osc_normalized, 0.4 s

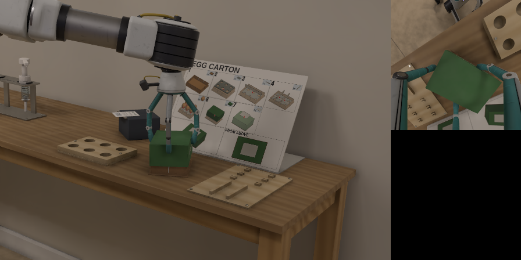R 532 -360 78, -1 -4 -100, 91 42 -2, 118, tips 0 -63 200, 58 34 200, -57 33 199. Base. Camera -795 -1149 553, 85 46 -27, 49 -87 5

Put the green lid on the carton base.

[-0.004, -0.006, -0.025, 0.058, -0.011, 0.001, -0.18, 0.000, 0.000, 0.000, 0.000, 0.000, 0.000, 0.000, 0.000, 0.000, 0.000, 0.000, 0.000]
